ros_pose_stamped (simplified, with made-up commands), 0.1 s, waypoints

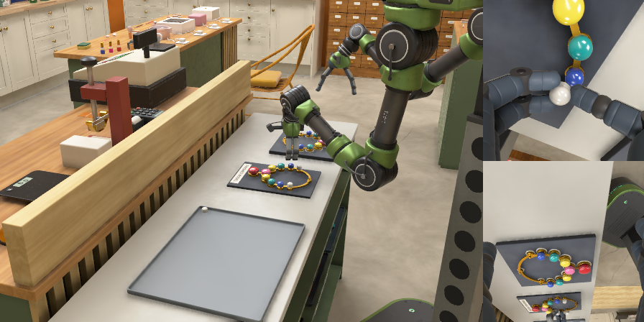R 700 -231 992, -14 22 -97, -84 -54 0, 126, tips 0 -75 146, 12 74 147, -12 74 147. L 487 222 876, -7 6 -100, 80 -59 -9, 7, tips 0 13 129, 12 -11 131, -12 -12 131. Base. Camera -712 1380 1608, 72 -57 -41, -62 -79 0
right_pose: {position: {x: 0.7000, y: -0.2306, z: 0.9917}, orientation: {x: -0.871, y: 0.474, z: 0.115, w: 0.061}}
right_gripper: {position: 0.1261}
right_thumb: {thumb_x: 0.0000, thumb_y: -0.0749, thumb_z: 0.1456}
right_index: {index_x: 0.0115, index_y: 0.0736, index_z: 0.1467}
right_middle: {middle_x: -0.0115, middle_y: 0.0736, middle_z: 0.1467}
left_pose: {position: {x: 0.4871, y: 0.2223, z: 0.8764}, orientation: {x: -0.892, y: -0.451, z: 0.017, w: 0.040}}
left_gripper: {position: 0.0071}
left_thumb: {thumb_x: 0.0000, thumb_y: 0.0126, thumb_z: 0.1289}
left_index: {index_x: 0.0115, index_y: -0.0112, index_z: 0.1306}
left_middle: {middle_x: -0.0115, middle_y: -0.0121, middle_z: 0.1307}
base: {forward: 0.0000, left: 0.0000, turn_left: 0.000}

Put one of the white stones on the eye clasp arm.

right_pose: {position: {x: 0.6997, y: -0.2296, z: 0.9920}, orientation: {x: -0.871, y: 0.474, z: 0.116, w: 0.062}}
left_pose: {position: {x: 0.5141, y: 0.1898, z: 0.8772}, orientation: {x: -0.891, y: -0.453, z: 0.016, w: 0.035}}
left_gripper: {position: 0.0000}
left_thumb: {thumb_x: 0.0000, thumb_y: 0.0099, thumb_z: 0.1272}
left_index: {index_x: 0.0115, index_y: -0.0082, index_z: 0.1293}
left_middle: {middle_x: -0.0115, middle_y: -0.0092, middle_z: 0.1287}
base: {forward: 0.0001, left: -0.0001, turn_left: 0.000}
